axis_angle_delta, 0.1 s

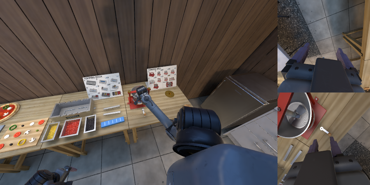R 286 -600 1021, -6 -23 -97, -97 24 0, 42. L 569 59 1015, 0 0 -100, 0 -100 0, 94. Base. Head -74 48. Camera 182 -76 1748, 19 -64 -74, -96 -28 0

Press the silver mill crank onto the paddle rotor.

right position: -0.9 0.2 -1.5; rotation: -0.18 0.01 0.98 8.7
left position: 0.0 0.0 0.0
base: 0.0 0.0 0.0
head: 0.1 0.0
